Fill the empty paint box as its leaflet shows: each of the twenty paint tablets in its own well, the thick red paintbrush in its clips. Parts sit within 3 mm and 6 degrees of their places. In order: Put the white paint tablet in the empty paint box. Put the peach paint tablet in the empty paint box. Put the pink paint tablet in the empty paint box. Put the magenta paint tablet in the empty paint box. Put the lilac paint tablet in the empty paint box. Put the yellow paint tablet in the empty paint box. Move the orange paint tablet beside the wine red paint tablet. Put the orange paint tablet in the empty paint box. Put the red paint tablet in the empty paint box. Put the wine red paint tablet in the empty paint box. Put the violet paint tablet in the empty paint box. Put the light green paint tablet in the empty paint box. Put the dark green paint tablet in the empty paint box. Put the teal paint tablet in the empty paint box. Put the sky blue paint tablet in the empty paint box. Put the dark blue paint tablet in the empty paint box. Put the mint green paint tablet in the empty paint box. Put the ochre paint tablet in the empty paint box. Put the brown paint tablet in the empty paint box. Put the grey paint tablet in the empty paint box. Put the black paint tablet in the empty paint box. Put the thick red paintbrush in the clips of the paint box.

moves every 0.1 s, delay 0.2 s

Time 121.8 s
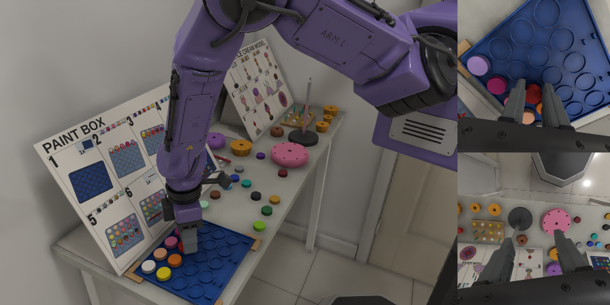C530 R574565494500600500477500403060e653499523 L480634384500600500528500404027e506505355

L500505500
L500504500
L500503500
L500503500
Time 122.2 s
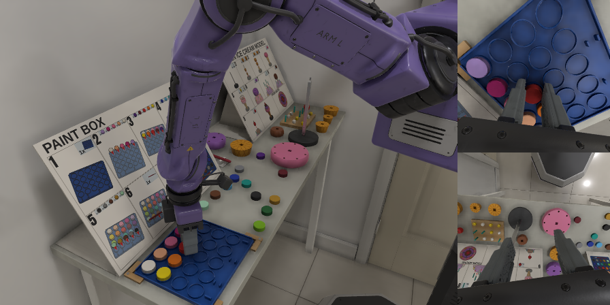C530 R574565495500600500477500403060e653499523 L480636384500600500528500404027e505506356

hold
hold
hold
L500499499
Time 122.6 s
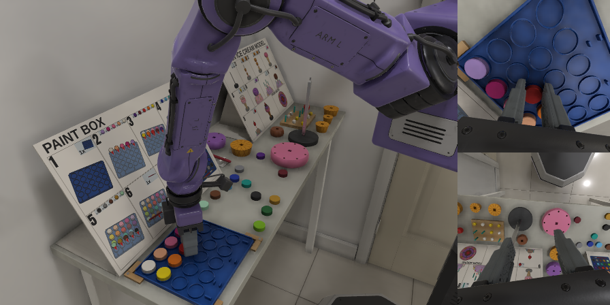C530 R575565494500600500477500403060e653499523 L480637384500600500528500404027e504506357

hold
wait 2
L500500500500500500515
L500500500500500500508
hold
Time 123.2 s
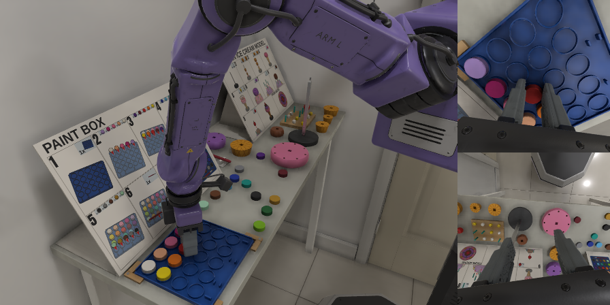C530 R574565494500600500477500403060e653499523 L480636384500600500528500404027e505506356

hold
hold
hold
L500495501
L501490501
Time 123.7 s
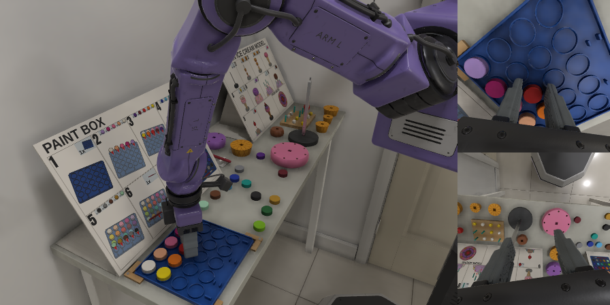C530 R574565494500600500477500403060e653499523 L480636384500600500528500404035e505506356

L504484504
L508481509
L515482516500499500500
L521486522500497500500
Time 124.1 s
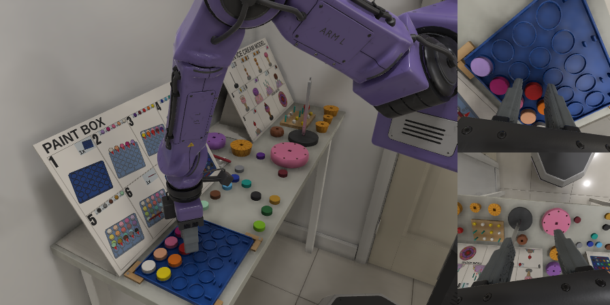C530 R574565494500600500477500403060e653499523 L480632385500600501528501404035e506504356

L525490528500494500500e505484528
L527493533500491499500
L530495537500489499500
L533496539500488500500e507488544
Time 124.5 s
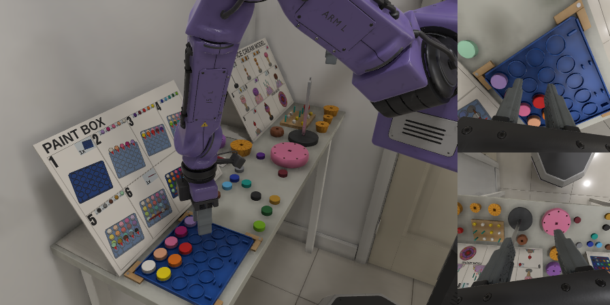C530 R574565494500600500477500403060e653499523 L488627393500600500533501406035e509498361

L535496541500487500500e511488550
L536496543500486500500
L536497544500486499500
L535498544501485500500e517495546
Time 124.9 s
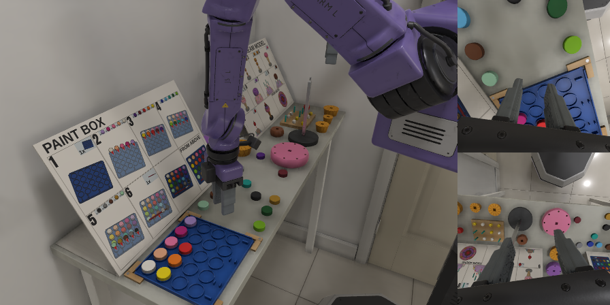C530 R574565494500600500477500403060e653499523 L500626408500600500547500412035e511493377

L535500545501485500500
L536501545501485500500e523499547
L538502545501486499500
L538502544501486499500
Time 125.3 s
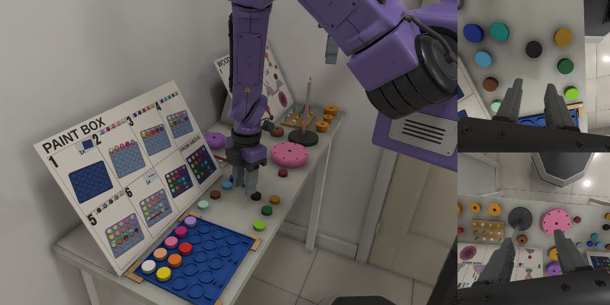C530 R574565494500600500477500403060e653499523 L513625424499600500563500422035e518491395

L536501543501487499500e524504534
L532501541500487500500
L530501538500488500500
L529502535501490500500
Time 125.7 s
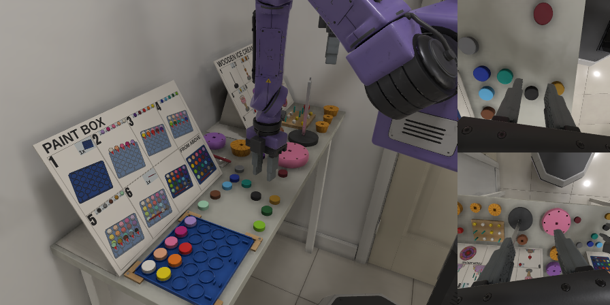C530 R574565495500600500477500403060e653499523 L526626440500600500576500435035e526492410

L526504532501493500500
L523506530e509512517
L520510525
L516513519
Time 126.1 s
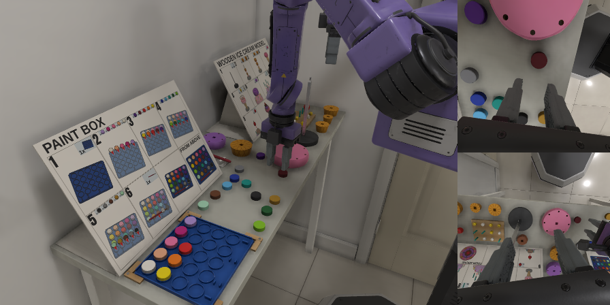C530 R574565495500600500477500403060e653499523 L537627453500600500583500444035e534494420

L510514511
L505512505
L501508501
hold
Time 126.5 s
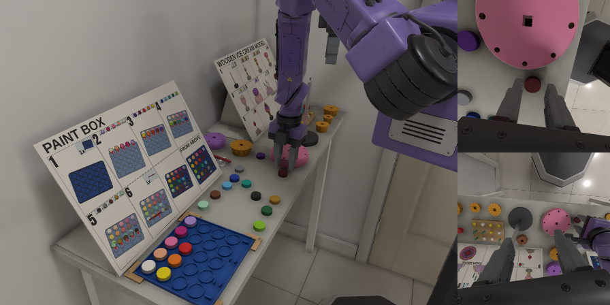C530 R574565495500600500477500403060e653499523 L542632459500600500583500444035e537500426

hold
hold
L500502500
L499504500
L499507500
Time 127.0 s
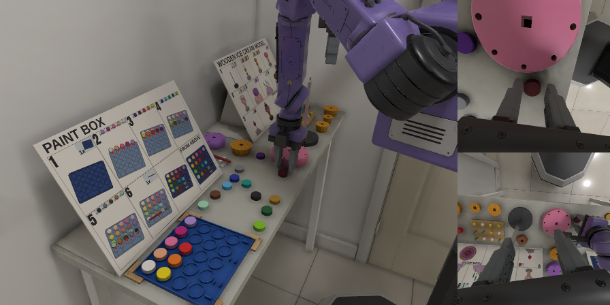C530 R574565494500600500477500403060e653499523 L542633459500600500583500444035e537501427

L499508500
L500508500
L500506500
L500504500e496504500
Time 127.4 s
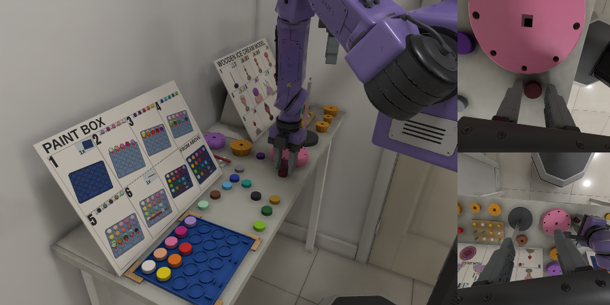C530 R574565495500600500477500403060e653499523 L542635459500600500583500444035e537503428

hold
L500501500
hold
hold
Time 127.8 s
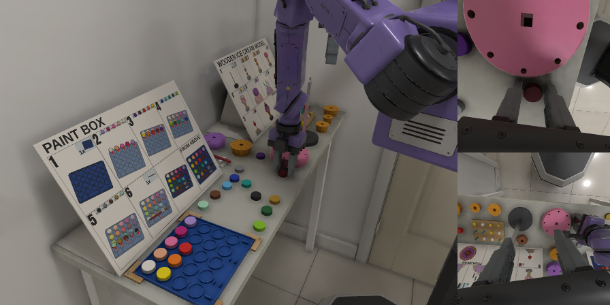C530 R575565495500600500477500403060e653500523 L542637460500600500583500444035e536505428

L500500500500499500495
hold
L500500500500500500495
hold
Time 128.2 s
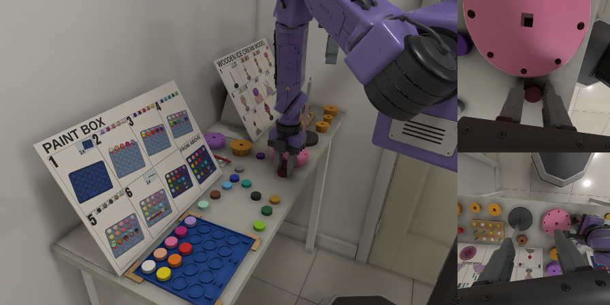C530 R574565495500600500477500403060e653500523 L542637460500600500583500445030e536505428

L500500500500500500495
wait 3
L500495499
L500490499
L498483496
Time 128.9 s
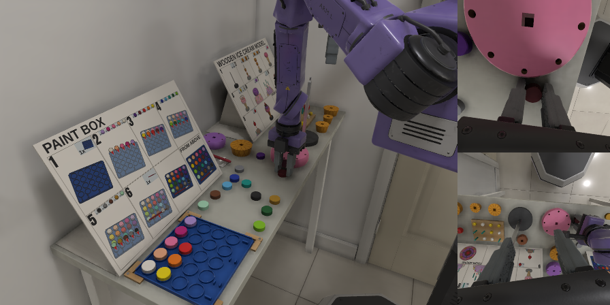C530 R574565495500600500477500403060e653500523 L542637460500600500583500445027e536505428

L495479493500501500500
L488479485500502500500
L482483478500505500500
L475489470499508500500
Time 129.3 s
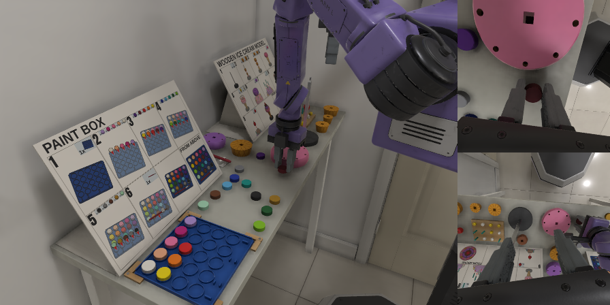C530 R574565495500600500477500403060e653500523 L541632458500600501583501445027e535500425

L471493466499510500500
L467495462499512500500e477491470
L465495460500514500500
L464496458500515500500e477493463
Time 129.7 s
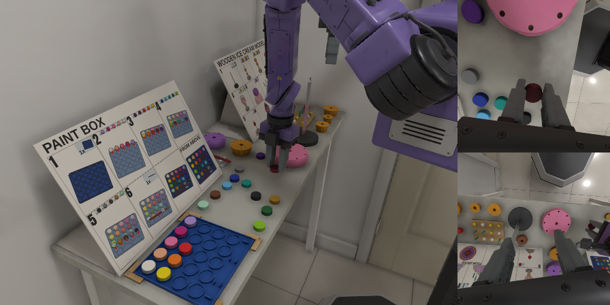C530 R574565495500600500477500403060e653500523 L533627449500600500578500438027e528495416

L464497456500515500500
L462498457499516500500e478498459
L462499458499516500500
L462499458499516500500
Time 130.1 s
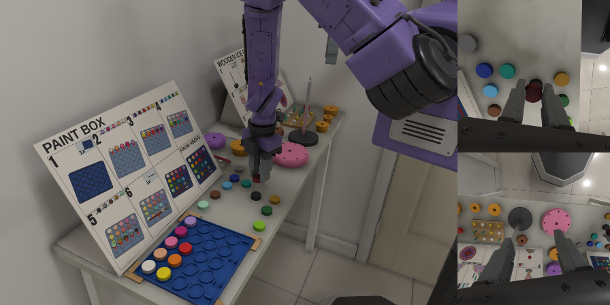C530 R574565495500600500477500403060e653500523 L520626434500600501565501424027e520493402

L463500458500515501500
L462501458500515501500e487505454
L462503458499514501500
L464503460499513500500
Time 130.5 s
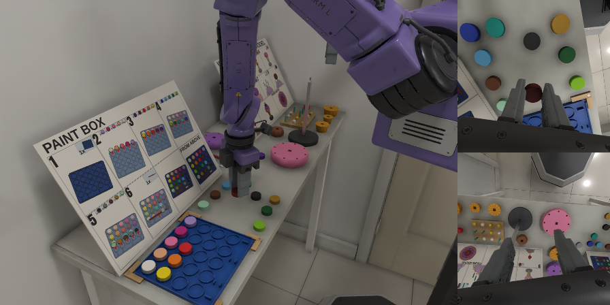C530 R574565495500600500477500403060e653499523 L506625418501600501549500413027e512494384

L467504463499511500500
L470505466500508500500e496510469
L474506469499506501500
L480510475
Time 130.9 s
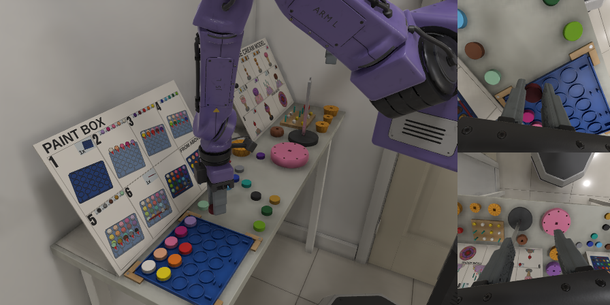C530 R574565495500600500477500403060e653499523 L493626404501600501533500406027e508497367

L485514483
L491516490
L495515495
L498509498
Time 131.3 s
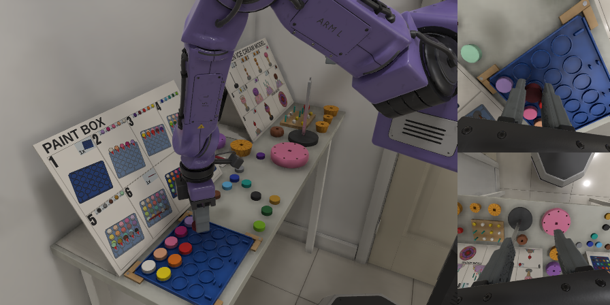C530 R574565494500600500477500403060e653499523 L485630394500600500528500404027e506501361

hold
hold
hold
L500500501
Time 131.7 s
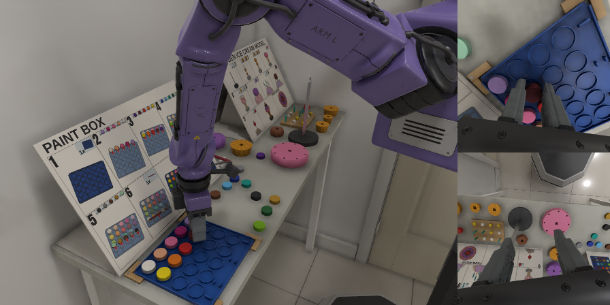C530 R574565494500600500477500403060e653499523 L484634392500600500528500404027e505504361

L500502501
L500503501
L501504500
L501504500
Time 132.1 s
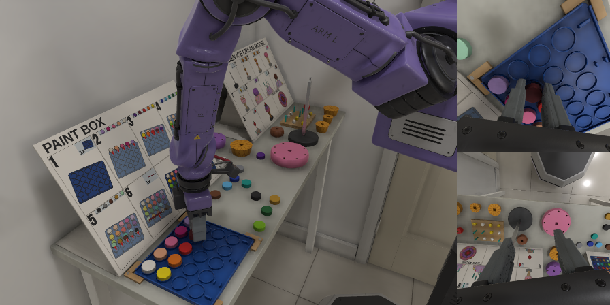C530 R574565494500600500477500403060e653499523 L484634393500600500528500404027e505504362

L500505500
L500505500
L500505499
hold
